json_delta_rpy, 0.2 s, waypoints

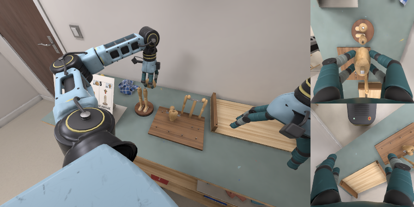R 411 7 325, 0 0 -100, 0 100 0, 112, tips 19 -66 131, 19 66 131, -19 66 131, -19 -66 131. L 400 480 231, 0 0 -100, 85 53 0, 27, tips 19 21 130, 19 -21 130, -19 -22 130, -19 22 131. Base. Head 52 46. Camera 104 66 600, 43 55 -72, 78 -62 0

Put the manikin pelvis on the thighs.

{"right": {"position": {"x": -0.1, "y": 0.0, "z": 0.0}}, "left": {"position": {"x": -0.1, "y": 4.2, "z": 0.3}, "rotation": {"roll": 0.2, "pitch": 0.0, "yaw": -0.1}, "grip": 0.10, "thumb": {"thumb_x": -0.7, "thumb_y": -9.5, "thumb_z": -2.4}, "index": {"index_x": 1.0, "index_y": 16.0, "index_z": -6.0}, "middle": {"middle_x": 1.0, "middle_y": 15.2, "middle_z": -5.1}, "ring": {"ring_x": 1.0, "ring_y": -17.0, "ring_z": -6.0}}, "base": {"forward": 0.0, "left": 0.2, "turn_left": 0.0}, "head": {"pan": -0.1, "tilt": 0.0}}
